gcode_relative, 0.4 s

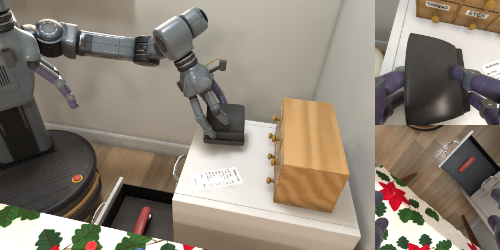R 610 92 668, 0 0 -100, 0 100 0, 151, tips 22 -87 176, 22 87 176, -22 87 176, -22 -87 176. L 706 542 523, 44 32 -84, 75 -64 15, 28, tips 22 26 172, 22 -21 172, -22 -55 176, -22 55 176. Camera 1248 102 1048, -67 41 -62, 52 85 0

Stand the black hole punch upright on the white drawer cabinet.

T2 G91 G1 X6.3 Y6.8 Z-9.2 A-0.1 B-0.2 C0.4 S13.3
